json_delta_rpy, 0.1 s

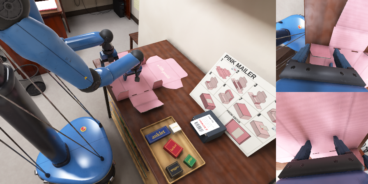R 486 63 19, 1 35 -94, -100 2 0, 75. L 385 158 51, 1 0 -100, 100 -2 1, 80. Base. Camera 171 -642 764, 30 58 -76, 90 -44 3

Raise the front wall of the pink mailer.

{"left": {"position": {"x": 4.1, "y": -0.3, "z": 3.0}}}
